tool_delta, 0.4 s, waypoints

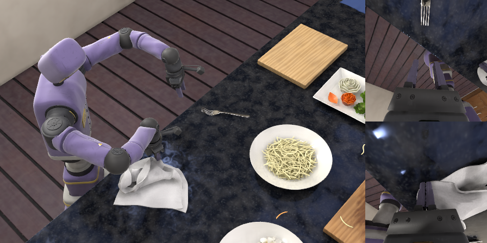R -186 1426 1066, 5 100 1, 54 -2 -84, 1. L -88 1317 1302, 17 98 -4, -24 0 -97, 31. Camera 1440, -5 75 65, 100 6 0

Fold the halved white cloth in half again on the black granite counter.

R500504503500500500504 L500500500500500500500
